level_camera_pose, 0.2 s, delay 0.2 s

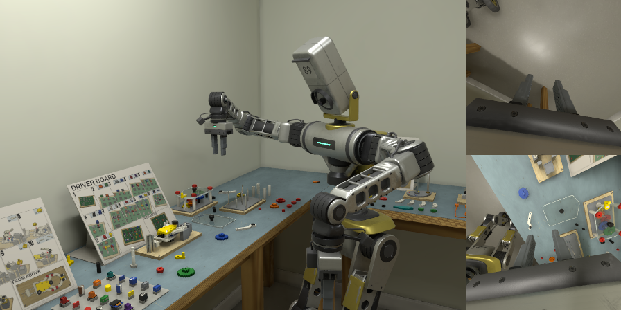R -61 308 1687, 0 100 0, -77 0 64, 33. L 197 494 869, 0 100 0, -11 0 -99, 39. Base. Camera 629, 0 19 98, 100 2 0
R485577672500600500423500564033 L549624467500600500489500401039 B500500500

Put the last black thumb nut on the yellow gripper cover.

B473502408
